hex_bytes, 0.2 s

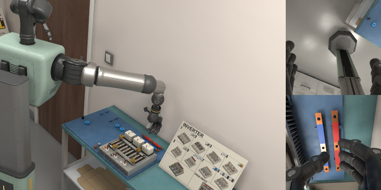R 215 1145 1596, 0 100 -1, 71 1 71, 15, tips 0 -15 143, 23 17 146, 0 17 146, -23 17 146. L -523 692 1795, 0 100 0, 94 0 -33, 126, tips 0 76 145, 23 -74 147, 0 -74 147, -23 -74 147. Base. Camera 1239, 7 49 87, 99 -14 0

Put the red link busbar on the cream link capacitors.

7D884691B800800800DD58008057FF800801807800803807800803807800800800800800800000800800800800800800800800800800800800800800800
